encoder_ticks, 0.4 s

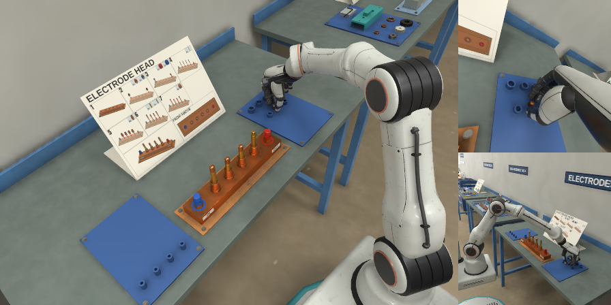R joints 26 25 94 -2 28 -14, 700 -277 24, 1 0 -100, 92 -39 0, 23, tips 22 45 176, 34 89 178, 8 89 178, -14 57 94, -30 56 84. Torso joints 408. Base. Camera 46 449 826, 54 -41 -73, -66 -75 -7
2343,2327,3115,2022,2372,1890,23,22,45,176,34,89,178,8,89,178,-14,57,94,-30,56,84,408,0,0,2048

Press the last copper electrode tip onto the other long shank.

2343,2329,3117,2024,2366,1891,18,22,49,176,34,83,178,8,85,178,-14,57,94,-30,56,84,408,0,0,2048
